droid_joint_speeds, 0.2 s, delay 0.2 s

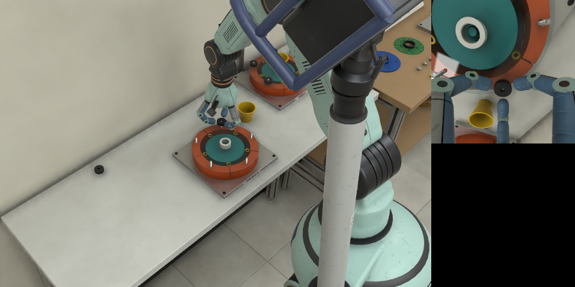R joints 15 27 112 3 34 -7, 428 -115 903, 0 0 -100, 98 -18 0, 34, tips 0 -25 132, 21 12 132, -22 12 132. Torso joints 288. Base. Camera -211 755 1932, 42 -55 -72, -79 -61 1

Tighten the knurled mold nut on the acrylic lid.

[-0.01, 0.02, 0.01, 0.00, -0.03, 0.01, 0.76, 0.000, 0.000, 0.000, 0.000, 0.000, 0.000, 0.000, 0.000, 0.000, 0.000, 0.000, 0.000, 0.00]
